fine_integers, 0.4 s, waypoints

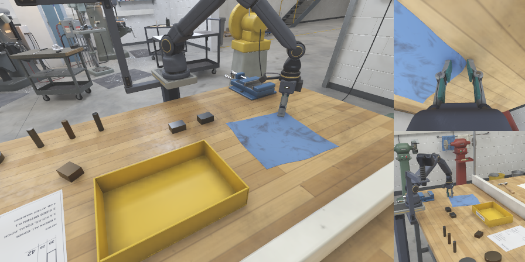R 509 287 16, 1 -1 -100, -60 80 -2, 34. Camera 959 -302 386, -75 35 -56, 45 89 -5
50867,28729,1598,-9831,29769,-227,3357

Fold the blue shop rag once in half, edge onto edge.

51509,27791,1300,-9833,29763,-158,2271
